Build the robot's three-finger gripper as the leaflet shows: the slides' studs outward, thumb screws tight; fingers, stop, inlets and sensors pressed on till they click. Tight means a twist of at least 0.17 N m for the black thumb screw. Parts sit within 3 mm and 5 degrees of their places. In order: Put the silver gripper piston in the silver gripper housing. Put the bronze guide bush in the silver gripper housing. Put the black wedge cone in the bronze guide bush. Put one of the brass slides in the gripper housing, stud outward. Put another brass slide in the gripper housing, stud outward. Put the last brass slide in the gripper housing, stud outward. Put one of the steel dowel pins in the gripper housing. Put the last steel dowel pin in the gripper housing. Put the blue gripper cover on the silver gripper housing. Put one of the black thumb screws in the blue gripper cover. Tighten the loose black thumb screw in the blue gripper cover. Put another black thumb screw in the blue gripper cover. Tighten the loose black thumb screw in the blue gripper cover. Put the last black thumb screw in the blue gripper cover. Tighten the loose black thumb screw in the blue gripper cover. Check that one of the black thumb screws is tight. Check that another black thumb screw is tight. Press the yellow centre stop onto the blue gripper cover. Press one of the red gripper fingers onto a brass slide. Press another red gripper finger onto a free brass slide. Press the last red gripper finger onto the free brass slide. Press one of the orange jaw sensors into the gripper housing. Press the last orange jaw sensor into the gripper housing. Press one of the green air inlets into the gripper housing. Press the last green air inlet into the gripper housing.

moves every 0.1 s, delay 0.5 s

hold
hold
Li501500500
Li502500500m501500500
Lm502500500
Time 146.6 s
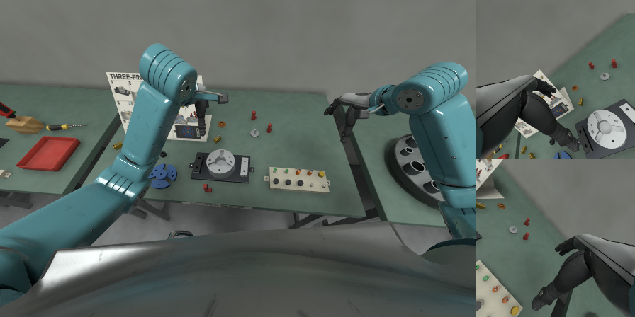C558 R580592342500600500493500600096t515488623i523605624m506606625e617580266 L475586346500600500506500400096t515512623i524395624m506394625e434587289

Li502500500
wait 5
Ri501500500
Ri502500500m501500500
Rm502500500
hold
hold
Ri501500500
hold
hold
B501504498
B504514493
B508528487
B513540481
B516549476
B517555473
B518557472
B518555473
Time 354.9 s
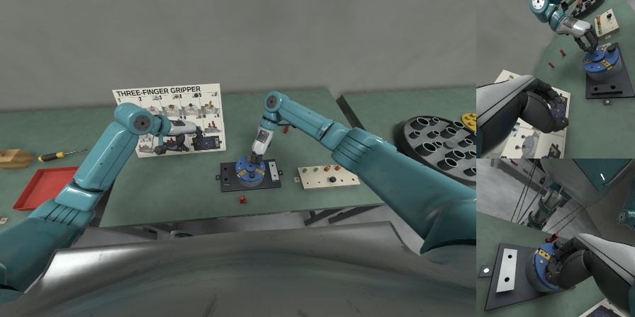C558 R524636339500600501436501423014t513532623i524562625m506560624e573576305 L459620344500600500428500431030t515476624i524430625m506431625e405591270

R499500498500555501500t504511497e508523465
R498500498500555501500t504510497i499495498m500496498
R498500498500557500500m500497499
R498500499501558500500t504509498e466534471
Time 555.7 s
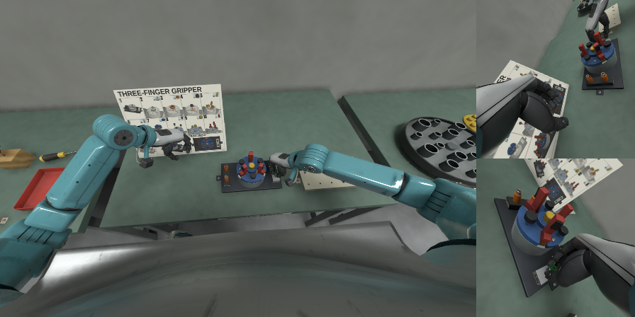C558 R542648328504600492445509583007t515535624i524557626m506557626e612580275 L450619335500600500434501425030t515476624i524430625m506431625e397591260

hold
hold
hold
R500502500t501508498i499496498
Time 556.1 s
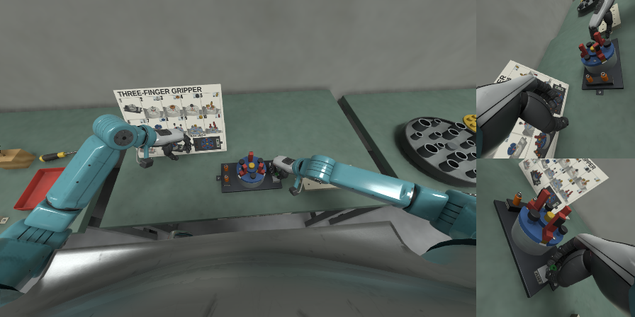C558 R542649327498600501445498583007t515535624i524556626m507557625e615581269 L450619335500600500434500425030t515476624i524430625m506431625e397591260

R500504500
R500505500
R500505500t501509498i499495499
R500505500t501511497m500495498
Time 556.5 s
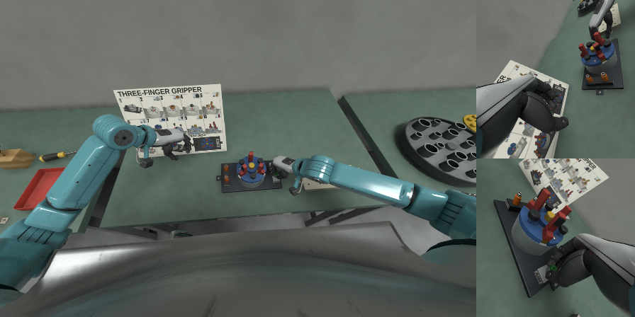C558 R542649327498600501445499583007t515535624i524557626m506557625e615581269 L450619335500600500434500425030t515476624i524430625m506431625e397591260

Rt501513496
Rt501514496i499495498m500495498
hold
hold
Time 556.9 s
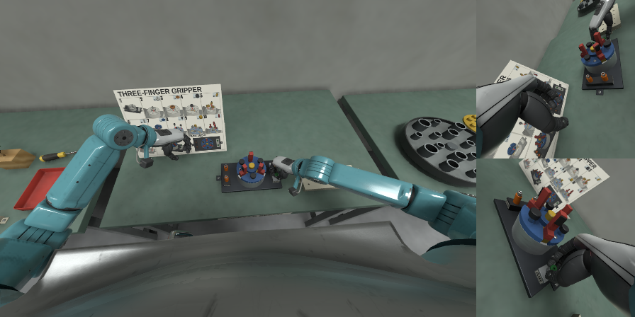C558 R542650327498600501445498583007t515535624i523556625m506556625e615581269 L450619335500600501434500425030t515476624i524430625m506431625e397591260

R501502500t500510497i500497499m500496498
R500501500t500507498i500498499m500497499
R500500500t500505498i500498499m500498499
Rt500504499i499499500
R500499500t500503499m500499500
R500497500
R500495500t500503499
R500493500t500502499i500499499
R500492500
R500492500
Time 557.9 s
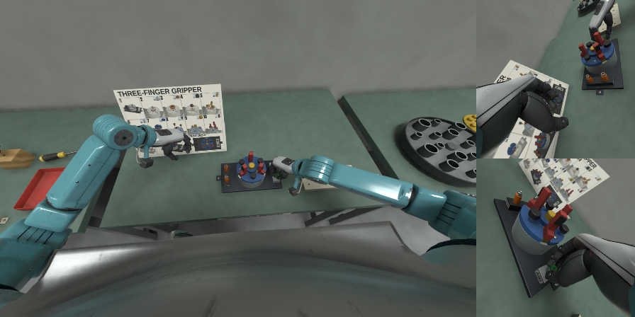C558 R542650327498600501445499583007t515534624i524557625m506557625e615581269 L450619335500600500434500425030t515476624i524430625m506431625e397591260

R500493500m500499499
R500494500t500502500
hold
R500499500
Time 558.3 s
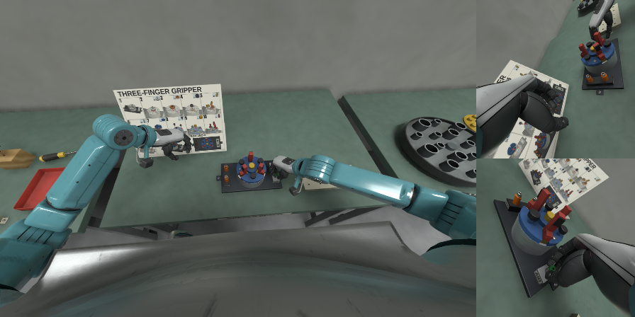C558 R542648327499600500445499583009t515534624i524557626m506558626e615580269 L450619335500600500434500425030t515476624i524430625m506431625e397591260

Rt500502501i500497501m500496501
Rt500503501
Rt500504500i500496500m500495500
Rt500506500i500495500
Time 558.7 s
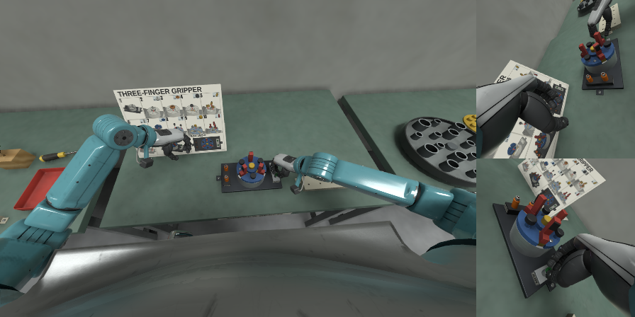C558 R542645327498600501445499583005t515536623i524556625m506556625e616579269 L450619335500600500434500425030t515476624i524430625m506431625e397591260

Rt500503499i500497499
R501497501500499500500t500499500i500501500m500502500
R504492503500498500500t500489500i501511501m501511501
R510486509500496500500t500480500i502522501m500517500
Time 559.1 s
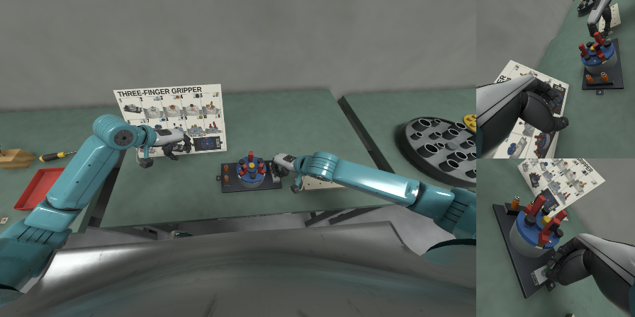C558 R542645327498600501445499583002t515537625i524555626m506554626e616579269 L450619335500600500434500425030t515476624i524430625m506431625e397591260

R518481516500494500500t500479500i501526500m500519500
R525478522500491499500m500517500
R529475525500489499500i499510498
R530473527500489500500m500505500
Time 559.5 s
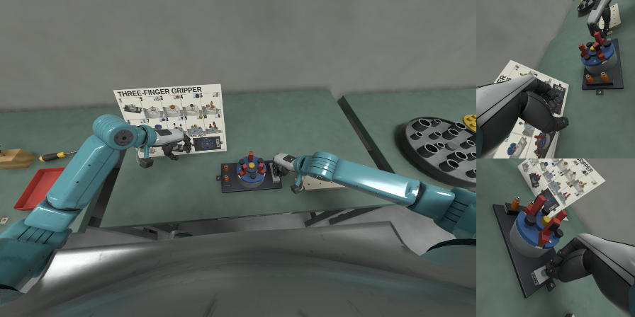C558 R543645327498600501444499583000t515540624i523550626m506551625e617579269 L450619335500600500434500425030t515476624i524430625m506431625e397591260

R530472527500489500500
R529473526500489500500
R527475524499489499500
R522480519499491500500
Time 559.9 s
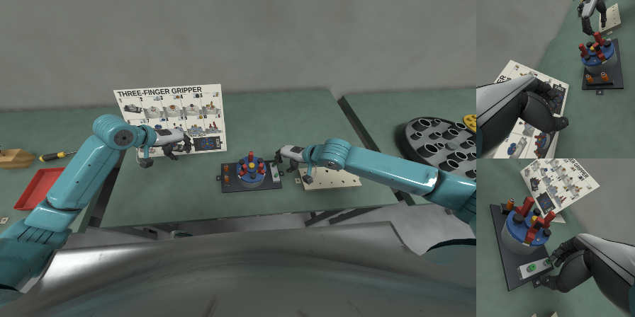C558 R550637333499600501437499578038t515520625i525573626m506572626e621570272 L450619335500600500434500425030t515476624i524430625m506431625e397591260

R515485514500494500500
R509492508500497500500
hold
hold
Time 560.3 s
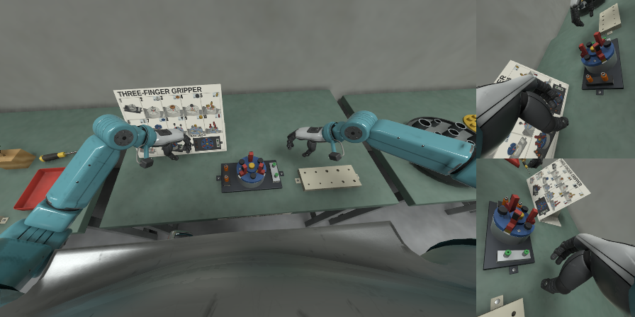C558 R562626344500600501426499567045t515517625i524577625m506576626e625560275 L450619335500600500434500425030t515476624i524430625m506431625e397591260

hold
hold
hold
hold
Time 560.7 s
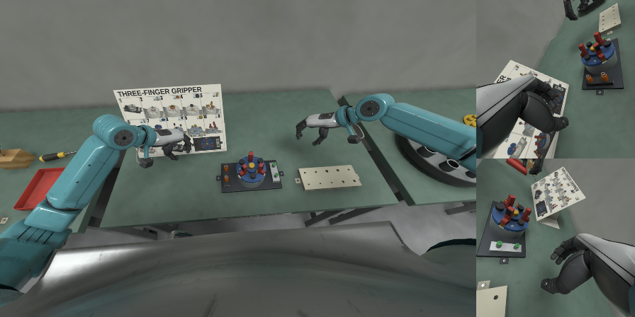C558 R570619351500600500420500559045t515517625i524577625m506576626e624558277 L450619335500600500434500425030t515476624i524430625m506431625e397591260

hold
R500499500
hold
hold
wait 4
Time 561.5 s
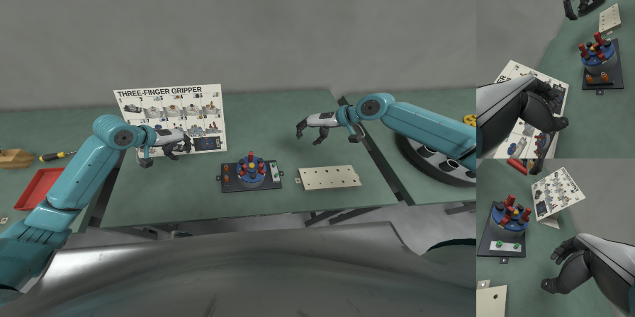C558 R570619351500600500420500559045t515517625i524577625m506576626e624558277 L450619335500600500434500425030t515476624i524430625m506431625e397591260

hold
hold
hold
hold
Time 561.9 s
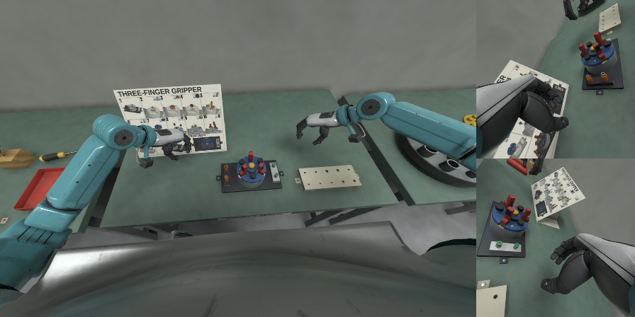C558 R570619351500600500420500559045t515517625i524577625m506576626e624558277 L450619335500600500434500425030t515476624i524430625m506431625e397591260

hold
hold
hold
hold
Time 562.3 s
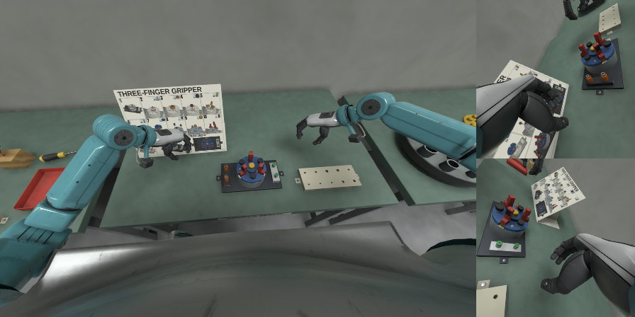C558 R570619351500600500420500559045t515517625i524577625m506576626e624558277 L450619335500600500434500425030t515476624i524430625m506431625e397591260

done
